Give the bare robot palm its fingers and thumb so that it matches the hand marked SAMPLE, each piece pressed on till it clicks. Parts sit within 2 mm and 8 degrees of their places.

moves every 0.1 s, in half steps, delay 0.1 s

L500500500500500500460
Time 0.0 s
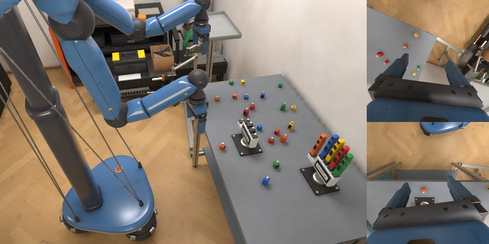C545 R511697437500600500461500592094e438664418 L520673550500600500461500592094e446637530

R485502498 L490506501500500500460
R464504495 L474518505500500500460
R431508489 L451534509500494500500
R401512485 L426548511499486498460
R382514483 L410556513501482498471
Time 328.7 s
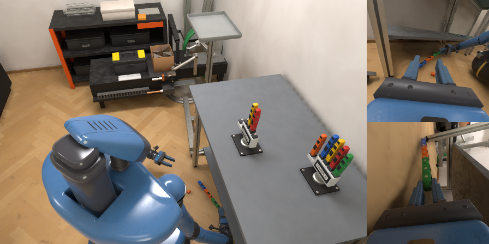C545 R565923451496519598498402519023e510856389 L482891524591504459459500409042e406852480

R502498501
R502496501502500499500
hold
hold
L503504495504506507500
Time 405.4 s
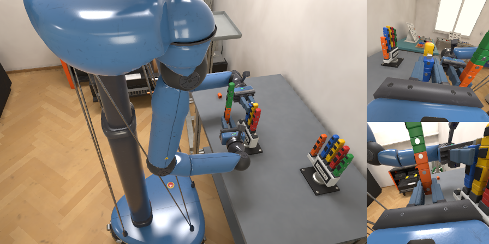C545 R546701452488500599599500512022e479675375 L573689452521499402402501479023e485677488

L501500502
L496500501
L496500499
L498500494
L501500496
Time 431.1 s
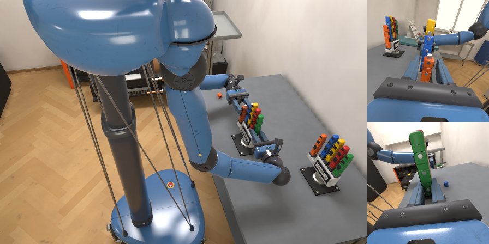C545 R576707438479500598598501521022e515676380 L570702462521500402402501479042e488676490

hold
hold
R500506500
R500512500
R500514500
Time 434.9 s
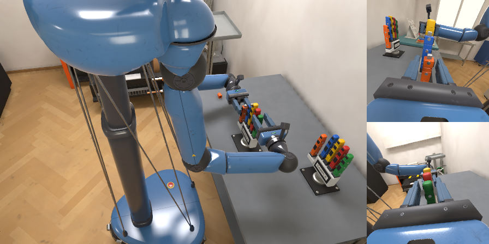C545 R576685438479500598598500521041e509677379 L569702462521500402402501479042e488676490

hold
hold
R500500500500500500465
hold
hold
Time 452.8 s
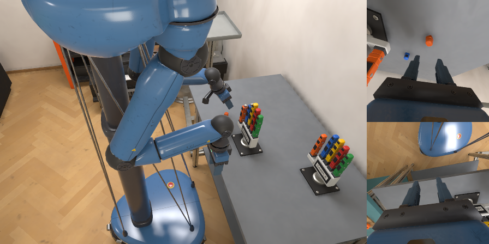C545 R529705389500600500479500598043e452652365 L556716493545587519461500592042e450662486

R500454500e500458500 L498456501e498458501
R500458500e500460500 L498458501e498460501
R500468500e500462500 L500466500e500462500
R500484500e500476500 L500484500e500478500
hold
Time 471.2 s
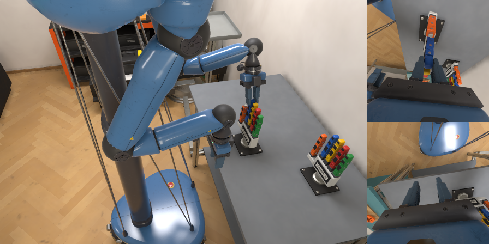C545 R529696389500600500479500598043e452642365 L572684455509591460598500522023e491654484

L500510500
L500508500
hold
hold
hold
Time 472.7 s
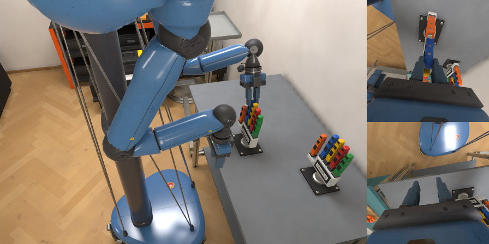C545 R529696389500600500479500598043e452642365 L572685456509591460598500521023e491654484

hold
hold
hold
hold
hold
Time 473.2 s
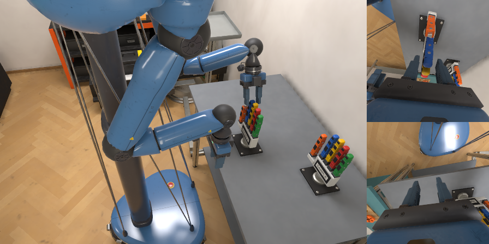C545 R529696389500600500479500598043e452642365 L572684455509591460598500521042e491654484

hold
L498494507501498502500
L494486516502494501500
L484486533504488501500
L474492550504482501500
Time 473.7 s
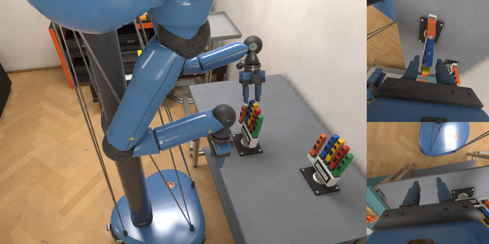C545 R529696389500600500479500598043e452642365 L571682460510592462597500525042e489654484

L464502567505474503500
L457512582507468502500
L453520589509464504500
L450524594512462505500
L448526592510460506500
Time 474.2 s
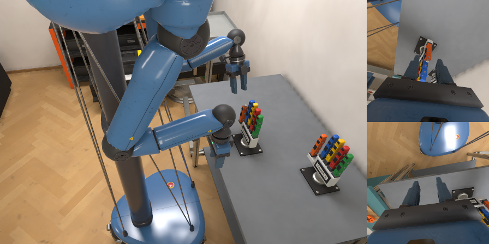C545 R529696389500600500479500598043e452642366 L559685482517595473584500554042e474655485

L448530592510460508500
L448532592510460508500
L448534592508460508500
L447534590506460509500
L447536590507460511500
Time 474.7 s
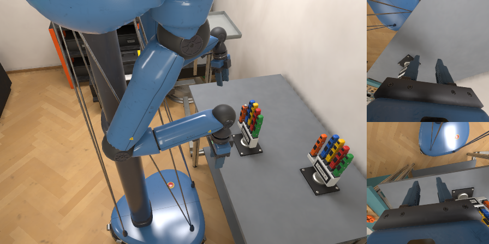C545 R529696389500600500479500598043e452642365 L544694507518597486558501581042e464655479

L447536590507460511500
L447536590507460511500
L445536589507460511500
L445538589505460511500
L445538591505460511500
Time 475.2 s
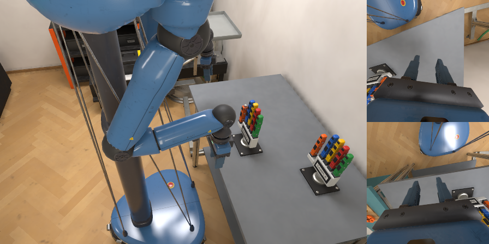C545 R529696389500600500479500598043e452642365 L529704532512599496523501597042e467655477

L447538588503460512500
L450536584501462512500
L451534579501464512500
L458528567503470510500
L467522554502476508500
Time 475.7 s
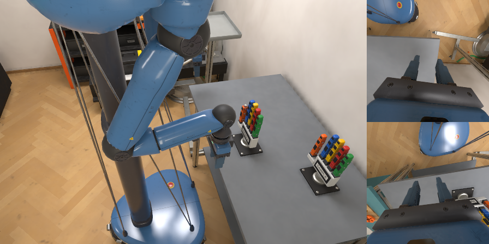C545 R529696389500600500479500598043e452642366 L515714554503600500489501599042e474655484

L477516537502482506500
L486510524501490504500
L493504512501496502500
hold
hold
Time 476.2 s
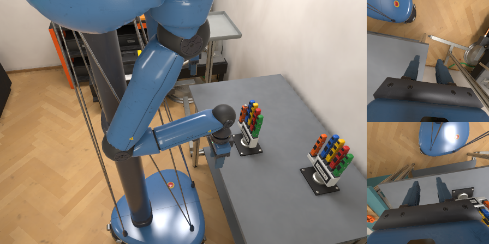C545 R529696389500600500479500598043e452642365 L512716560500600500480500598042e476655488

hold
B499501500
B497505500
L500500500 B493510500
B489515500
B485519500
B482524500
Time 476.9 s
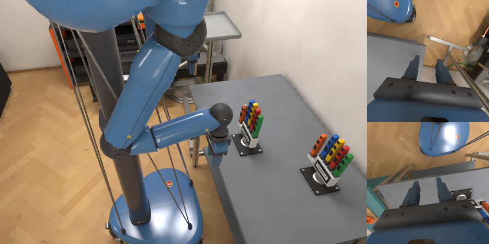C545 R525696393500600500479500598043e446642371 L508716563500600500480500598042e470655493

B479528499
B477531499
B475533500
B474535500
B473536499
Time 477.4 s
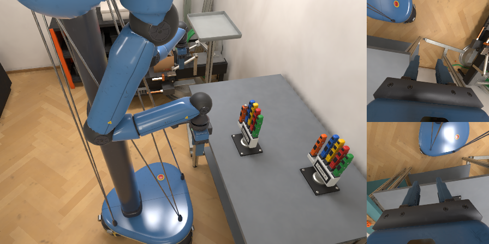C545 R508696407500600500479500598043e430642385 L491716577500600500480500598042e454655507

B473536499
B473536500
B474536500
B475534500
B477531500
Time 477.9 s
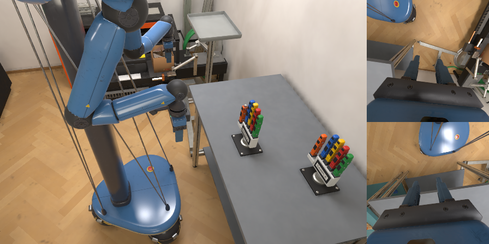C545 R489696423500600500479500598043e411642401 L473716594500600500480500598042e435655524

B479528500
B482524499
B485520499
B488516500
B492511500
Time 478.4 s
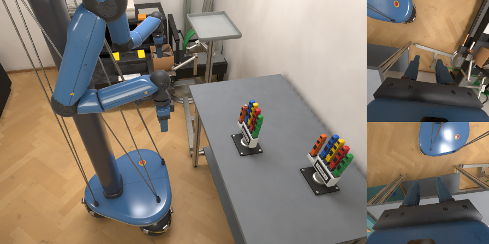C545 R476696434500600500479500598043e399642412 L460716605500600500480500598042e424655534

B496505500
hold
hold
hold
hold
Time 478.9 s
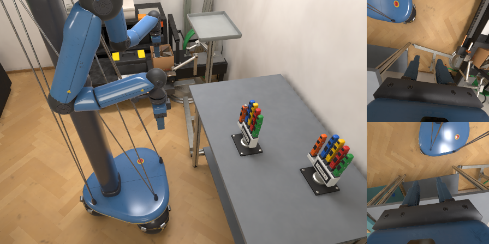C545 R474696436500600500479500598043e398642413 L458716607500600500480500598042e422655535

hold
hold
hold
R500506500 L500506500
R501514498e500514500 L501512498e500514500
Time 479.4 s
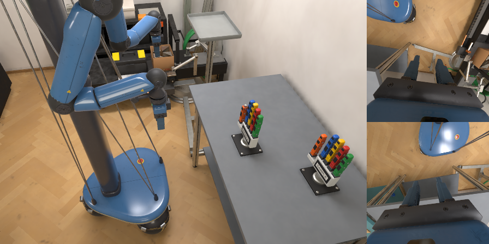C545 R474696436500600500479500598043e398642413 L458716607500600500480500598042e422655535

R501520498e501524502 L501518498e500524500
R500524500e500528500 L500524500e500528500
R499528502e500532500 L499530502e500532500
R498536501e500538500 L498536501e500538500
R500542500e500540500 L500542500e500540500
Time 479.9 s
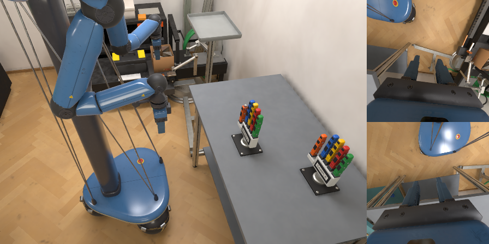C545 R474703436500600500479500598043e398650413 L458723607500600500480500598042e422664535

R500548500e500540500 L502548499e500540500
R502550499e500540500 L502550499e500540500
R500546500e500540500 L500544500e500540500
R500538500e500540500 L500538500e500540500
R500536500e500540500 L500538500e500540500
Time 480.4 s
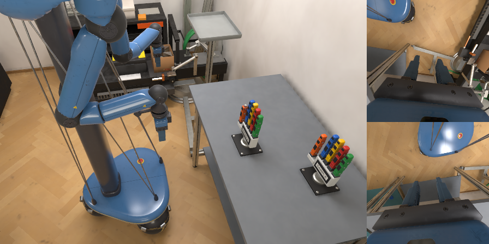C545 R474716436500600500479500598043e398662413 L458736607500600500480500598042e422675535

R500538500e500540500 L500538500e500540500
R500540500e500540500 L500538500e500540500
R500542500e500540500 L500540500e500540500
R500538500e500540500 L500538500e500540500
R500538500e500540500 L500540500e500540500
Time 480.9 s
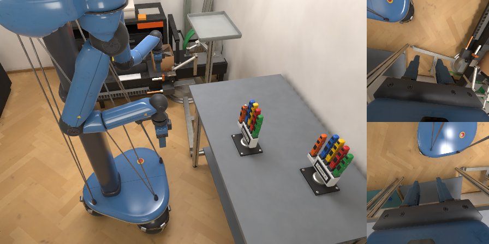C545 R474727436500600500479500598043e398673413 L458748607500600500480500598042e422686535

R500538500e500540500 L498540501e500540500
R500542500e500540500 L498540501e500540500
R500540500e500540500 L500540500e500540500
R500538500e500540500 L500538500e500540500
R500538500e500540500 L500536500e500540500
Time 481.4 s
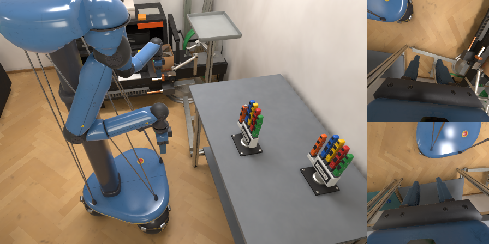C545 R474738436500600500479500598043e398684413 L458759607500600500480500598042e422697535

R500542500e500540500 L500540500e500540500
R500540500e500540500 L500542500e500540500
R500538500e500540500 L500540500e500540500
R500538500e500540500 L500538500e500540500
R500538500e500540500 L500538500e500540500
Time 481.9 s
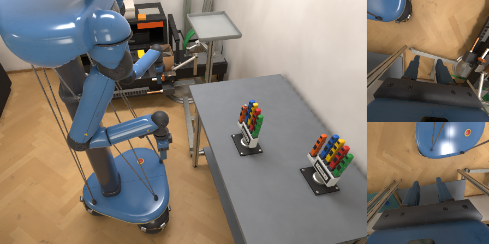C545 R474750436500600500479500598043e398695413 L458770607500600500480500598042e422708535

R500540500e500540500 L500540500e500540500
R500540500e500540500 L500540500e500540500
R500538500e500540500 L500538500e500540500
R500540500e500540500 L500540500e500540500
R500540500e500540500 L500538500e500540500
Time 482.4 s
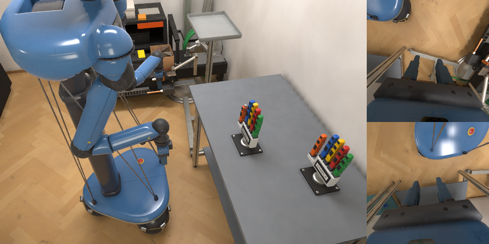C545 R474761436500600500479500598043e398706413 L458781607500600500480500598042e422720535

R500540500e500540500 L500540500e500540500
R500536500e500540500 L500538500e500540500
R500540500e500540500 L500540500e500540500
R500542500e500540500 L500540500e500540500
R500540500e500540500 L500538500e500540500
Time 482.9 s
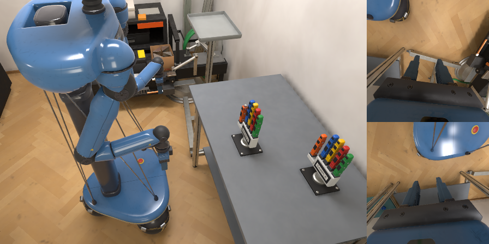C545 R474772436500600500479500598043e398718413 L458792607500600500480500598042e422731535

R500538500e500540500 L500540500e500540500
R500536500e500540500 L500538500e500540500
R500538500e500540500 L500538500e500540500
R500542500e500540500 L500540500e500540500
R500540500e500540500 L499540498e500540500
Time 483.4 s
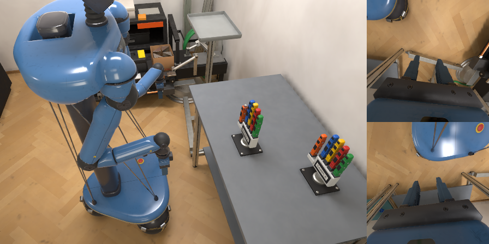C545 R474783436500600500479500598043e398729413 L458803607500600500480500598042e422742535

R500538500e500540500 L500540500e500540500
R500536500e500540500 L500538500e500540500
R500534500e500540500 L500532500e500540500
R500528500e500538500 L500526500e499538498
R500520500e500528500 L500520500e500528500
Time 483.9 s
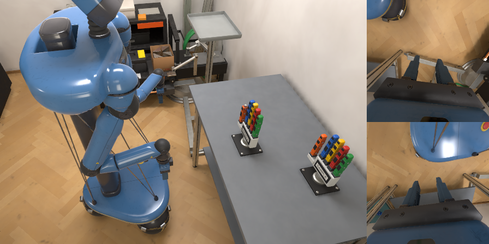C545 R474793436500600500479500598043e398740413 L458814607500600500480500598042e422753535

R500512500e500516500 L499514498e500516500
R500508500e500506500 L500508500e500506500
hold
hold
hold
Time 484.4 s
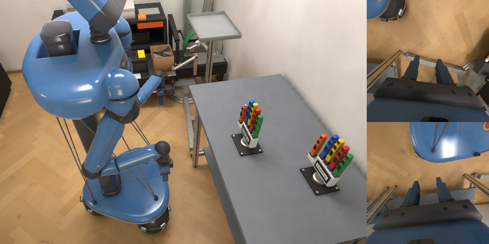C545 R474796436500600500479500598043e398742413 L458816607500600500480500598042e422755535

R503500497500504500500 L506498500500498500508
R511500495500508500500 L513496503499494498500
R521502494501512502500 L522494507501490498500
R529502492501518502500 L534490510501486498500
R536502488500524500500 L544486511501484496500
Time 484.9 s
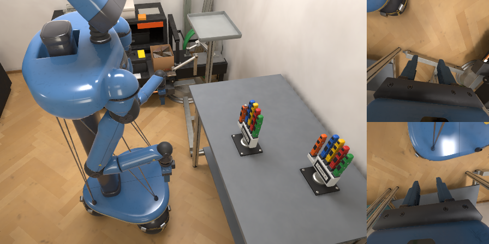C545 R479796435499600500489500599043e401745417 L463815608501600501473500596050e424755538

R543502483498528501500 L551484513500480494500
R548500479499530502500 L556482516502476493500
R550500479501532502500 L560482517502476493500
R551502474500532500500 L560482517503476495500
R550502470500532500500 L560480517503476495500
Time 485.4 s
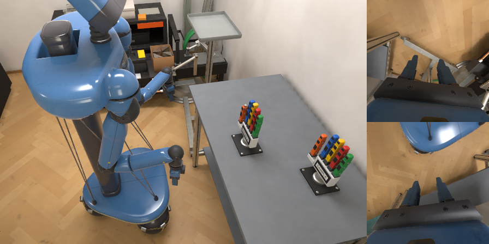C545 R492796429498600501518500598043e414751425 L479810612506600504453500588050e430754545

R550500468500532500500 L560482517504476493500
R549498464498534501500 L560482517504476493500
R547498459498534501500 L560480517503476495500
R546498455499532498500 L560480517505476495500
R543498451499530498500 L558482518505476495500
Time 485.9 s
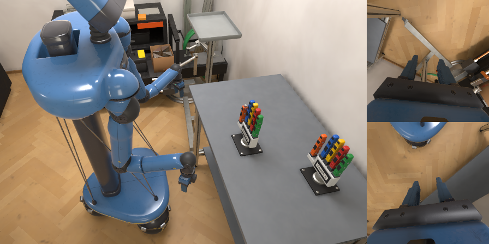C545 R505796418499600501548500588043e429754429 L496805617510599509433499575050e438752551

R541496444498530499500 L558480518505478495500
R539494436498530499500 L558480516505478495500
R537494430497528497500 L552482515503478495500
R532494423497526497500 L545486513503482497500
R528492416495524497500 L536488511503486497500
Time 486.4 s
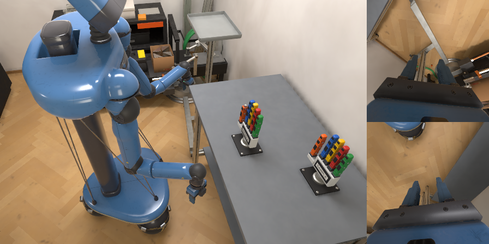C545 R516795400501600500570500571043e443755427 L511800622511598515419500559050e447748557

R521490408495522497500 L525490508503490497500
R514488403495520495500 L516494504502494499500
R507488401495516495500
R502488398493512496500
R495486396493508496500
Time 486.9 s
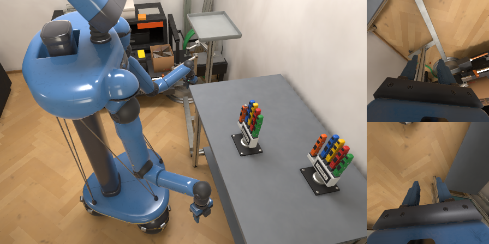C545 R519792373504600495582499558043e454754419 L515799623511598517416500555050e450746559

R491486395493504496500
R487486396493502496500
R483486397491500498500
R479486398491498496500
R476486401493496496500
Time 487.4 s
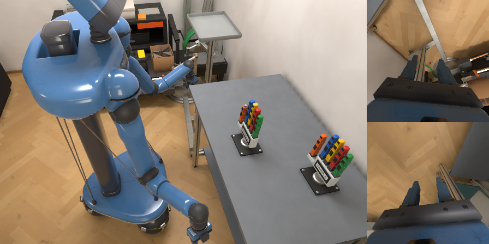C545 R515788344508599489583500556043e460752408 L515799623511598517416500555050e450746559

R475484403493494496500
R476486409493494496500
R478488425493494498500
R481490443495494497500
R487494460
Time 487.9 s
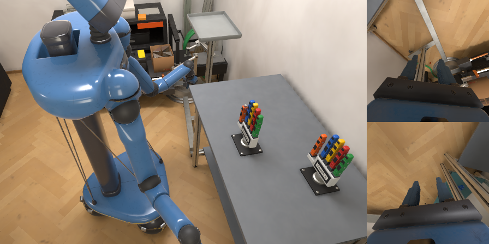C545 R509785321512598485579500561043e462748396 L515799623511598517416500555050e450746559

R491496473498498499500
R495496487
hold
hold
hold
hold
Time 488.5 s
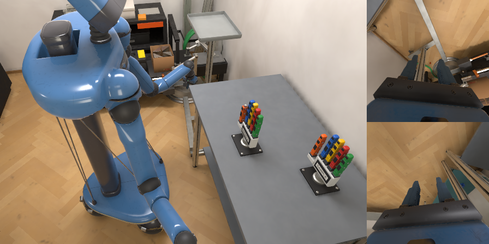C545 R508784318513598484579500562043e462747394 L515799623511598517416500555050e450746559

hold
B500505500
B500513500
B499523500
B499532500
B499541500
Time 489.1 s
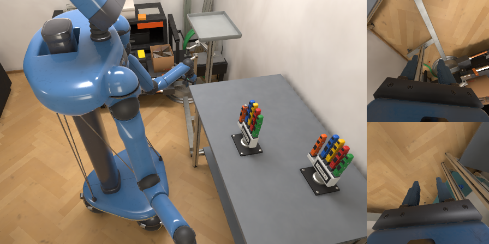C545 R506785326513598484579500562043e460747403 L513798632511598518416499555050e447746568

B499548500
B498553499
L501500502 B498558499
B498561500
B498563500
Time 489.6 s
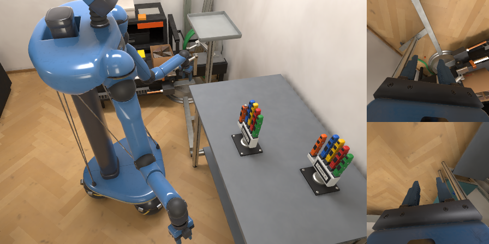C545 R498784356513598484579500561043e452747433 L506798661511598517417500555050e440746597

B498564499
B498563499
B498560500
B498556500
B499551500
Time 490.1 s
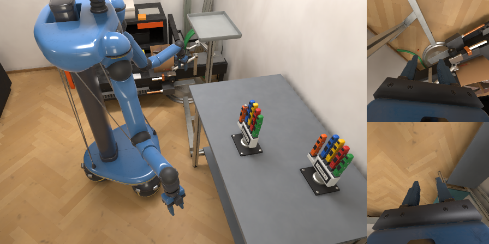C545 R490784389513598484579500561043e444747466 L498799694511598517417500555050e432746630

B499545500
B499537500
B499528500
B499520500
B500511500
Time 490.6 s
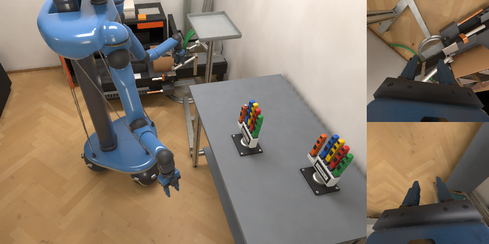C545 R485784408513598483579500561043e440747484 L493799713511598517417500555050e428746649

B502505498
B507507494
B515515488
B523523482
B529530476
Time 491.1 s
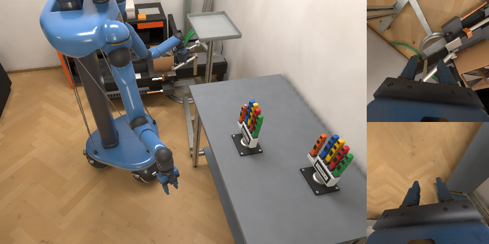C545 R484784412512598484581500558043e441747490 L503798717512598517419500558050e436746655

B534535472
B537538470
B538539469
B538538469
R500500500 B537537470
